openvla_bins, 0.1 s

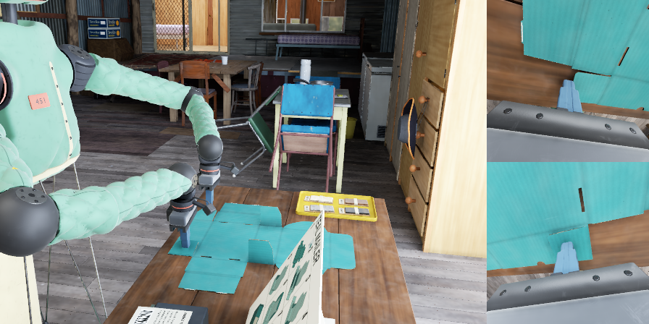R -166 234 1321, 1 90 43, -19 42 -89, 0. L -117 153 1580, -3 97 24, -19 23 -95, 0. Base. Camera 646, 1 -95 -30

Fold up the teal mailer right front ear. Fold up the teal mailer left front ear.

128 128 128 128 128 128 0 127 122 122 114 127 130 0 128 128 128
